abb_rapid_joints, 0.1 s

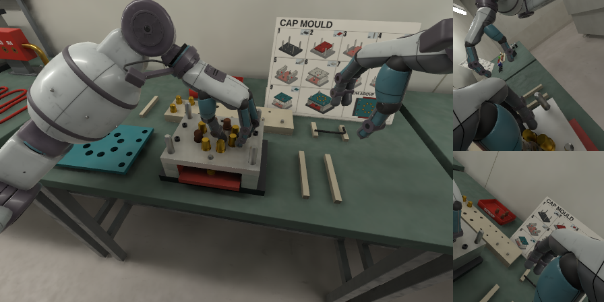R joints 135 71 -77 138 -110 79 -120, 605 -219 193, 12 2 -99, 98 15 12, 70, tips 22 13 153, 33 103 155, 9 103 154. L joints 94 36 -42 115 97 -84 -28, 616 15 112, 1 -15 -99, 11 98 -14, 19, tips 21 -37 153, 34 -76 155, 9 -77 154. Torso joints 280. Base. Camera 260 5 412, 71 4 -70, 6 -100 0
T_ROB_R: MoveAbsJ [134.5,70.9,-77.4,138.3,-110.4,79.0,-119.5], vmax, fine, tool0;
T_ROB_R: g_MoveTo 70.0;
T_ROB_R: Set_thumb [21.5,13.0,153.2];
T_ROB_R: Set_index [33.3,103.4,154.6];
T_ROB_R: Set_middle [9.3,103.3,154.2];
T_ROB_L: MoveAbsJ [93.8,36.1,-41.9,115.3,97.0,-84.0,-27.6], vmax, fine, tool0;
T_ROB_L: g_MoveTo 19.1;
T_ROB_L: Set_thumb [21.1,-36.7,153.1];
T_ROB_L: Set_index [34.1,-75.8,154.9];
T_ROB_L: Set_middle [8.7,-76.5,154.3];
Set_torso [280.0];
Set_base [0.0,0.0,0.0];

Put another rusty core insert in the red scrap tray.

T_ROB_R: g_MoveTo 70.5;
T_ROB_R: Set_thumb [21.6,12.6,153.2];
T_ROB_R: Set_index [33.3,103.6,154.6];
T_ROB_R: Set_middle [9.3,103.5,154.2];
T_ROB_L: MoveAbsJ [93.9,36.0,-41.8,115.2,97.1,-84.1,-27.5], vmax, fine, tool0;
T_ROB_L: g_MoveTo 20.1;
T_ROB_L: Set_thumb [21.1,-37.2,153.1];
T_ROB_L: Set_index [34.1,-76.5,155.0];
T_ROB_L: Set_middle [8.7,-77.4,154.3];
Set_base [0.0,0.1,0.0];
